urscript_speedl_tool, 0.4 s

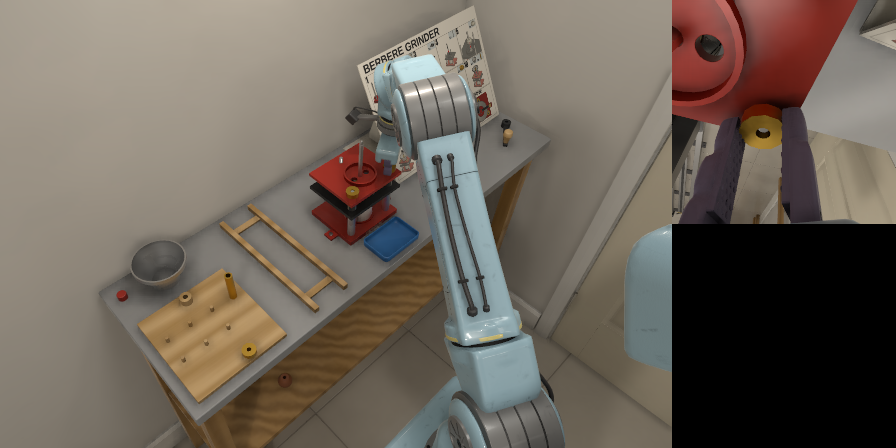R 117 756 865, 0 100 0, 25 0 97, 25. Base. Camera 1705, 0 74 67, 100 0 0

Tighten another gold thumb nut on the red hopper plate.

speedl(in_tool([-0.016, -0.005, -0.002, -0.02, 0.01, 1.28]), a=5)
rq_move(255)
set_base([0.000, 0.000, 0.000])
